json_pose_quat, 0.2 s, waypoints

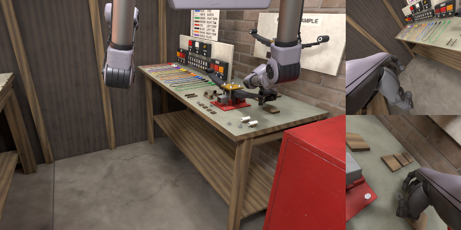R 444 -423 874, -1 1 -100, 61 -79 -1, 14, tips 16 26 108, 23 67 109, 5 44 74, -11 40 66, -27 37 60. L 441 299 1143, 0 0 -100, -100 1 0, 38, tips 15 -10 115, 24 -82 117, 5 -43 74, -11 -40 66, -27 -38 59. Base. Camera -686 176 1353, 91 -8 -41, -9 -100 -1
{"right": {"position": [0.444, -0.423, 0.874], "rotation": [0.004, -0.946, -0.324, 0.002], "gripper": 0.014, "thumb": [0.016, 0.026, 0.108], "index": [0.023, 0.067, 0.109], "middle": [0.005, 0.044, 0.074], "ring": [-0.011, 0.040, 0.066], "little": [-0.027, 0.037, 0.060]}, "left": {"position": [0.441, 0.299, 1.143], "rotation": [0.001, -0.705, 0.710, 0.000], "gripper": 0.038, "thumb": [0.015, -0.010, 0.115], "index": [0.024, -0.082, 0.117], "middle": [0.005, -0.043, 0.074], "ring": [-0.011, -0.040, 0.066], "little": [-0.027, -0.038, 0.059]}, "base": [0.000, 0.000, 0.000]}

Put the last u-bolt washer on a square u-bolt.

{"right": {"position": [0.446, -0.423, 0.866], "rotation": [-0.001, -0.946, -0.324, 0.002], "thumb": [0.016, 0.027, 0.108], "middle": [0.005, 0.044, 0.075]}, "left": {"thumb": [0.016, -0.010, 0.115]}}
